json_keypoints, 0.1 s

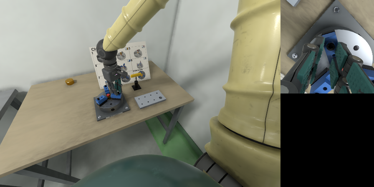R 593 -56 125, 0 -1 -100, -49 87 -1, 21. Base. Head -21 44. Camera 127 -29 523, 67 -26 -69, -36 -93 0
{"arm": {"points": [592.7, -55.2, 244.8, 603.3, -73.7, 125.0, 583.1, -38.1, 124.7]}, "base": [0.0, 0.0, 0.000], "head": [-0.363, 0.765]}

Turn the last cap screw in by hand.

{"arm": {"points": [588.1, -50.7, 244.6, 605.5, -61.4, 124.6, 570.3, -40.4, 124.7]}, "base": [0.0, 0.1, 0.000], "head": [-0.361, 0.765]}
